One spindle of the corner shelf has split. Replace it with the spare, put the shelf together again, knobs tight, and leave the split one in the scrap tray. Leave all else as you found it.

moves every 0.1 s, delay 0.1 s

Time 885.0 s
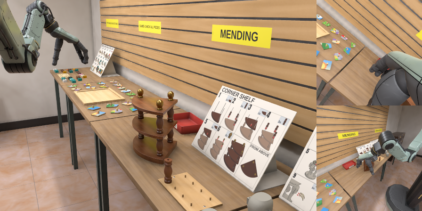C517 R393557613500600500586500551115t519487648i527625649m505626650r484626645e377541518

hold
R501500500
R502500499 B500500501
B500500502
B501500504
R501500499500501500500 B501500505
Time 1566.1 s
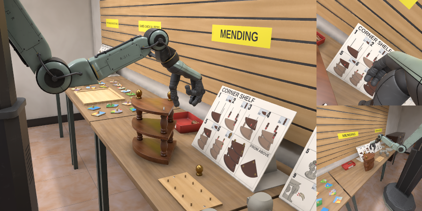C517 R525582521499600500592500538046t519523648i531588650m508588650r487548580e422547476

R516522479500494499500
R511529484
R507534488
R505536490500500500500
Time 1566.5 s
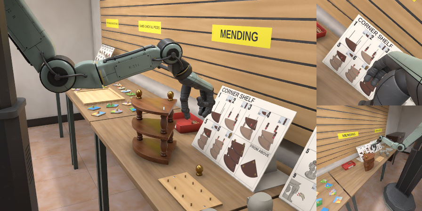C517 R533591512500600500588500547046t519523648i531588650m508588650r487548580e426546472

R504537491
R504536491
R503536492
R503537495
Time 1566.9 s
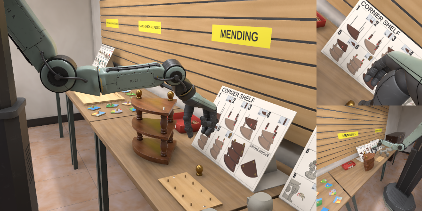C517 R535607507499600500588501548046t519523648i531588650m508588650r487548580e428545471

R502537498
R501536498
R501530498
R501520499
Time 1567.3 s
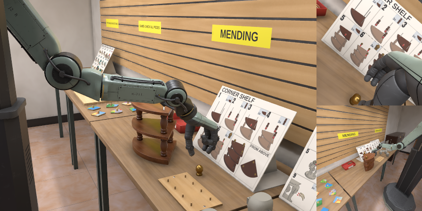C517 R537624505499600500588501548046t519523648i531588650m508588650r487548580e432543471

R499510499
hold
hold
R500500501
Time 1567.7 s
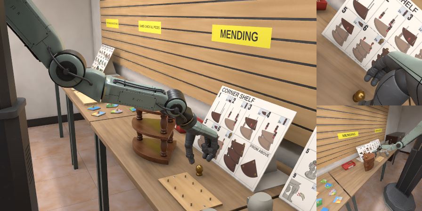C517 R537629505500600500588500548046t519523648i531588650m508588650r487548580e434541471

hold
hold
R499503500
R499507500
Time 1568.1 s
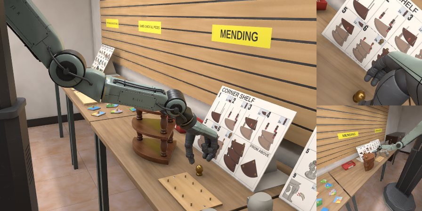C517 R537629505500600500588500547046t519523648i531588650m508588650r487548580e434541471

R500511500
R501514499
R500516499
R500514500
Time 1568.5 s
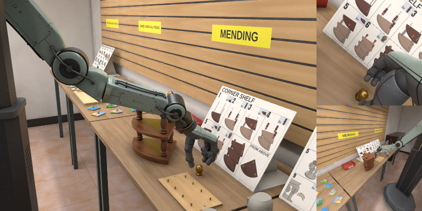C517 R537634505500600500588500548046t519523648i531588650m508588650r487548580e437539472

R499511500
R500508500
hold
hold
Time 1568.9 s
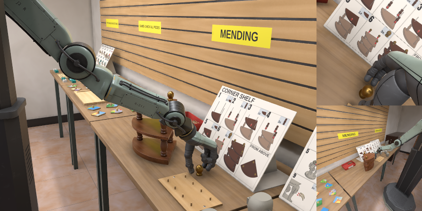C517 R537639505500600500588500548046t519523648i531588650m508588650r487548580e442535473

R499500500
R499500500
hold
hold
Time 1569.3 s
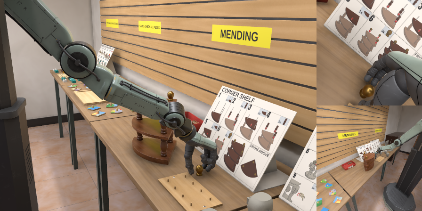C517 R537640505500600500588500547046t519523648i531588650m508588650r487548580e442535473

Rt500503501i499495500m500496500
Rt500506501i499492500m500493500
Rt500509500i500489500m500490500
Rt500511500i500494500m500495500
Rt500505500i500495500m500495500
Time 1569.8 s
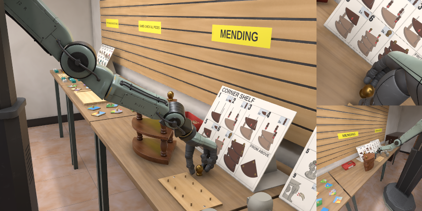C517 R537640505500600500588500547033t519529649i531580650m508582650r487548580e442535473

Rt500504500m500496500
Rt501503499i500496499m500498499
Rt502514496i499492497m500494497r500500497
Rt502522493i498488496m500491496r500500496
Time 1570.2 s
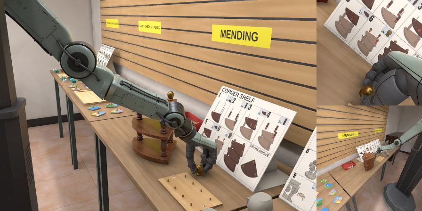C517 R537640505500600500588500547023t519535649i531576650m508577650r487548580e442535473

Rt502520494i498490497
Rt502520494i498489497m500491497r500500497
Rt502519494r500500497
Rr500500497
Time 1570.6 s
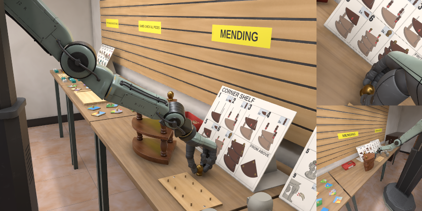C517 R537640505500600500588500547019t519537648i530574650m508576649r487549576e442535473

Rt502517495i499490497m499492497r500500497
Rt502516495i499491497m499493497r500501497
R500496500t502514496m499494498r500501497
R500488500i499492498m500494498r500501497
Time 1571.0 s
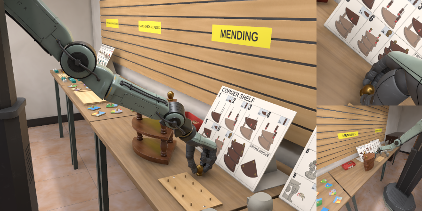C517 R537640505500600500588500547019t519537648i531574650m508576649r487549572e442535473

R500479499t502513496
R500472499r500501498
R499467499500498500500t501512497r500502499
R499465501500493500500i498493498m500495498
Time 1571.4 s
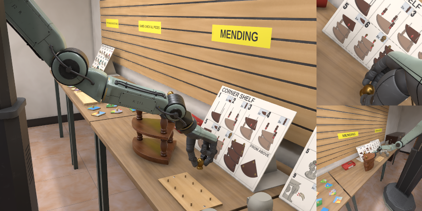C517 R537631505500600500588500547019t519537648i531574650m508576649r487550568e435541471

R498466502500488500500t501511497
R497466503500485500500i498494498
R496467503500484501500t501510497i499494498
R497466503500483501500m500496499
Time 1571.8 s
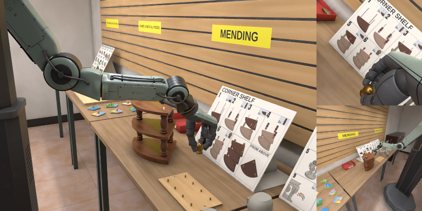C517 R536616505501600500579499561020t519536648i531574650m508576649r487552568e431543469

R498467503501483501500t502511497
R498467503501483501500t502514497i499493498m500495498
R497470504500483501500t502514496m500494497
R495474505500483501500
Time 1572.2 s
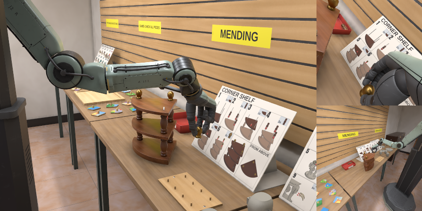C517 R534601506501600500561499579020t519536648i531574650m508576650r487552568e434541468

R493479507500483501500t502513497m500494498
R491484508500483501500
R491487510501483501500
R491489511501483501500t501511497m500495498
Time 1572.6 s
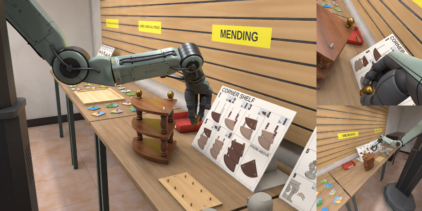C517 R531591509501600500539500592020t519537648i531574650m508576649r487552568e439538468

R491488511500483501500t501510497i498494498m500496498
R491488510500483501500t501508498i499495498m500497499
R491488510500483500500
R491489510500483500500t501510497i499494498m500496499
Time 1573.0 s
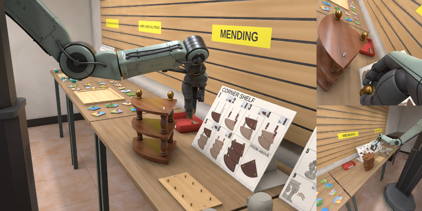C517 R527586514500600500514500599020t519536648i531574650m508576649r487552568e443535470

R490490510500483501500t501512497i498493498m499495498
R490489509500484501500
R490489508500484501500t502514496i498492498m500494498
R490488509500483500500
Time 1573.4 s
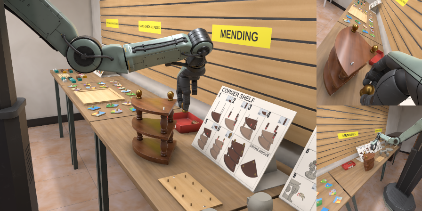C517 R523582518500600500488500599020t519537648i531574650m508576649r487552568e447531473

R489489509500483500500t502515496m500494498
R486492510500484501500t502514496
R482495512500484501500t501513497
R479498513500484501500
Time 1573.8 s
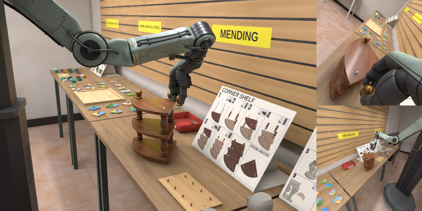C517 R517577522500600500463500593020t519537648i531574650m508576649r487552568e450527477

R477500514500484501500t501512497m500495498
R477502514500483500500t501511497i499493498
R482504513500485500500t501509497i499494498m500496498
R489508510500489501500t501508498m500497499
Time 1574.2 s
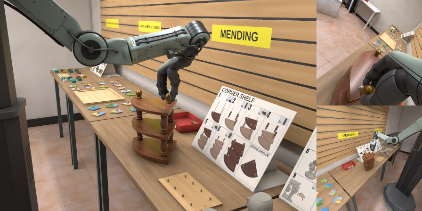C517 R508577528500600500440500580020t519537648i530574650m508576649r487552568e448528482

R495508507500493501500i499495498
R498504503t502512497i499493498m500495499
R500500501500499500500t502514496m500494498
Rt502515496i499492498
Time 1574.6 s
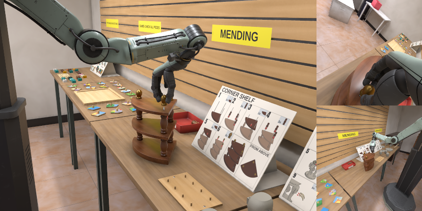C517 R504580531500600500431500572020t519536648i531574650m508576649r487552568e448527484

Rt502514497
R499501500t501512497i499493498m500495498
R499504500t501511497
R500505501t501509497i499494498m500497498
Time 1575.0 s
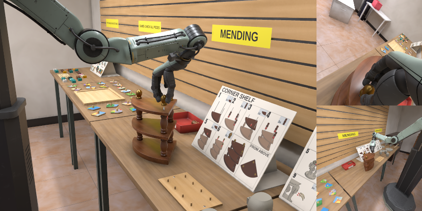C517 R504580531500600500431500572019t519537648i531574650m508576650r487552568e448527485

Rt501507498i499495499m500497499
hold
Rt501511497i499494498m500496498
Rt501512497m500495498
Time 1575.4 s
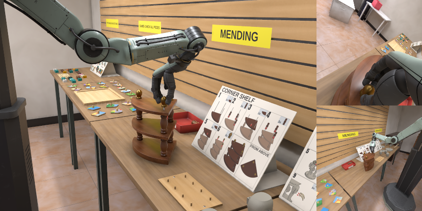C517 R504582531500600500431500572020t519536648i531574650m508576650r487552568e448527485

Rt501511497
R500501500t501513497i498493498
R500502500t502514496m500494498
R500502500
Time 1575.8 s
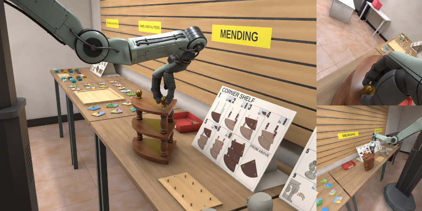C517 R504582531500600500431500572020t519536648i531574650m508576649r487552568e448527485

R500502499
R500502499t501513497
R500502500t501512497
R500501500
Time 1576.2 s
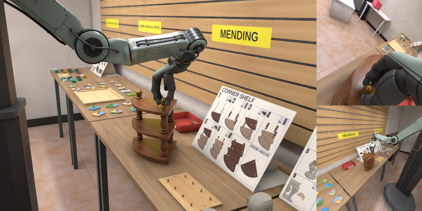C517 R504583531500600500431500572019t519537648i531574650m508576649r487552568e448527485

Rt501511497m500495498
hold
Rt501510498i499493498
Ri499494498m500496499
R500501500
